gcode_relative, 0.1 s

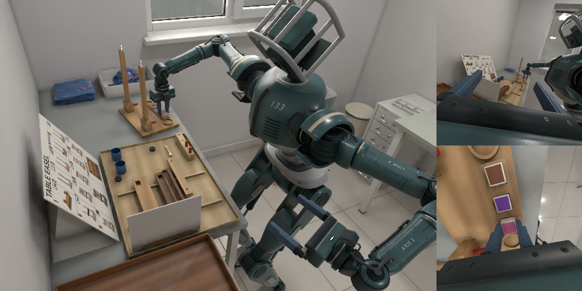R 301 -539 52, 0 0 -100, -99 -17 0, 29. L 302 380 302, 34 -93 14, -94 -35 0, 110. Base. Camera 705 732 876, -39 -69 -61, -89 45 6

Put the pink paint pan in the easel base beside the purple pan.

T1 G91 G1 X-0.2 Y-0.5 Z-1.1 A0.0 B0.0 C0.0 S23.2
